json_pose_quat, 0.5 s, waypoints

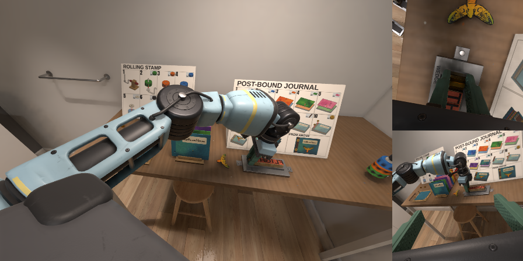R 295 -318 319, 62 73 -28, 71 -68 -21, 110. L 595 30 28, -7 16 -98, 93 36 0, 23. Base. Head 30 40. Camera 187 43 463, 67 38 -64, 50 -87 0
{"right": {"position": [0.295, -0.318, 0.319], "rotation": [0.310, -0.758, -0.256, -0.514], "gripper": 0.110}, "left": {"position": [0.595, 0.030, 0.028], "rotation": [0.074, -0.562, -0.822, -0.048], "gripper": 0.023}, "base": [0.000, 0.000, 0.000], "head": [0.524, 0.695]}

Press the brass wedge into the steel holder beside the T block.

{"right": {"position": [0.295, -0.319, 0.319]}, "left": {"position": [0.595, 0.029, 0.027], "rotation": [0.075, -0.562, -0.823, -0.048], "gripper": 0.037}, "head": [0.523, 0.696]}
